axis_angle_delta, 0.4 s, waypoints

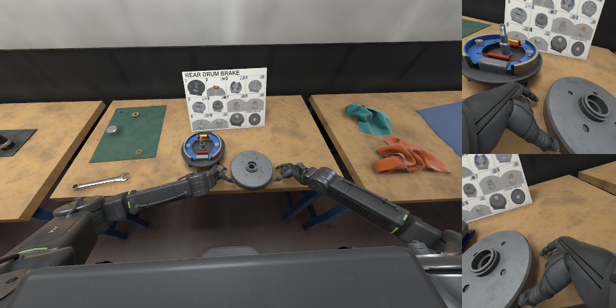R 441 -220 36, 9 76 -65, 86 -39 -34, 51, tips 12 -4 104, 12 82 105, 5 37 62, -8 34 56, -18 33 50. L 446 -9 35, 7 -74 -67, -89 -35 29, 51, tips 13 4 105, 13 -83 105, 5 -36 63, -8 -34 55, -18 -33 50. Base. Head -3 54. Camera 125 -5 643, 58 -3 -81, -5 -100 0

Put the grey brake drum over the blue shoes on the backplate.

right position: 2.0 -0.1 -1.0; rotation: -0.54 -0.57 0.62 26.5; gripper: 5.1; thumb: 0.0 0.1 0.0; index: 0.0 0.0 0.0; middle: 0.0 0.0 0.0; ring: 0.0 0.0 -0.1; little: 0.0 0.0 0.0
left position: 2.0 0.0 -1.0; rotation: 0.68 -0.46 -0.57 28.1; gripper: 5.1; index: 0.0 0.0 0.0; middle: 0.0 0.0 0.0; ring: 0.0 0.0 0.0; little: 0.0 0.0 0.0
base: 0.0 0.0 0.0
